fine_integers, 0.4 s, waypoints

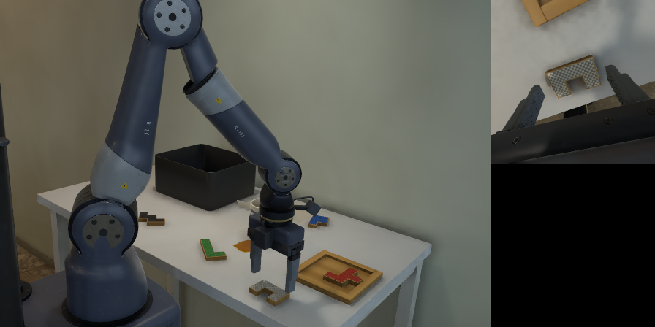R 320 -187 42, 1 0 -100, -11 -99 0, 86. Base. Camera -377 -680 534, 74 61 -29, 65 -76 5
31991,-18743,4203,31346,-1768,145,8559,0,0,0

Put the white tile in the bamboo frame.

31636,-18542,4181,31387,-810,142,8559,3,9,6
